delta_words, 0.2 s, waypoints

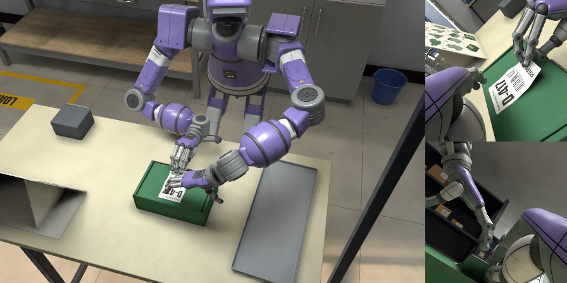R -125 1013 791, -31 45 -83, -17 -89 -42, 0, tips 15 40 124, 21 51 126, 4 52 125, -12 47 122. L -74 999 677, -10 99 -9, 95 6 -31, 96, tips 15 36 107, 21 -130 107, 4 -130 109, -12 -131 105. Base. Camera 1916, -1 74 67, 100 2 0

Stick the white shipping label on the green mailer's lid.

R right 0 open 1t501508497i500495498m500498499r500499500 L right 2 down 11 away 9 tipaway 2 tipright 1 close 1t500500500i500500500m500500500r500500500 B500500500
